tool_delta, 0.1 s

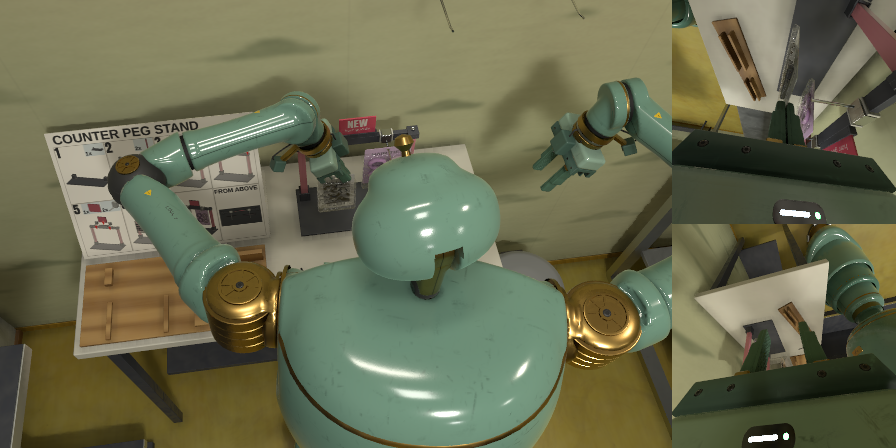R 401 977 689, -37 93 -5, 14 0 -99, 40. L 13 1017 719, 42 91 5, -13 0 99, 0. Base. Camera 1232, 0 86 51, 100 0 0

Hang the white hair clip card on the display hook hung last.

R500500500 L504517501500500500499 B500500500
